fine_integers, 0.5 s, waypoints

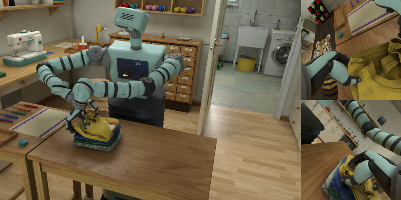R 429 -108 92, -1 37 -93, -3 93 37, 36, tips 13 15 104, 18 64 105, 3 64 105. L 571 -96 92, -16 32 -93, -41 84 36, 36, tips 13 -15 104, 18 -64 105, 3 -64 105. Base. Camera 1472 443 689, -89 -22 -40, -26 96 5
42887,-10821,9188,536,-30754,-5967,3641,1276,1474,10438,1786,6388,10498,338,6363,10544,57072,-9629,9159,6769,-29289,-5380,3633,1291,-1484,10418,1775,-6397,10528,324,-6357,10491,0,0,0

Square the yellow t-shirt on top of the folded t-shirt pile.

42476,-16091,10325,613,-30864,-5214,3624,1272,1508,10454,1752,6439,10473,344,6370,10537,56714,-15101,10710,2377,-31116,-1898,3619,1289,-1421,10406,1752,-6348,10565,322,-6395,10484,-2,-9,0
